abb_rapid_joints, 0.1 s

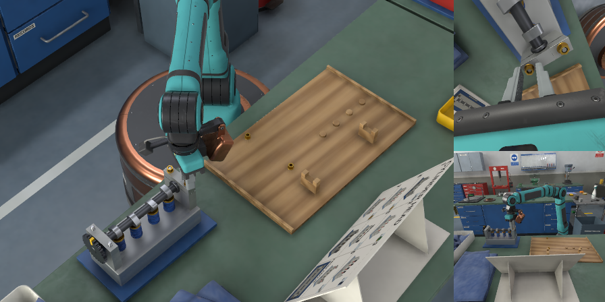R joints 68 9 83 0 88 -118, 324 -642 170, 0 0 -100, -77 64 0, 22. Camera 888 -1549 1533, -29 57 -77, 90 43 -2
MoveAbsJ [67.7,9.3,82.6,0.0,87.7,-117.8], vmax, fine, tool0;
g_MoveTo 22.5;

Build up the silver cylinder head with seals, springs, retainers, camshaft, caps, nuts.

MoveAbsJ [67.7,9.4,82.5,0.0,87.8,-135.1], vmax, fine, tool0;
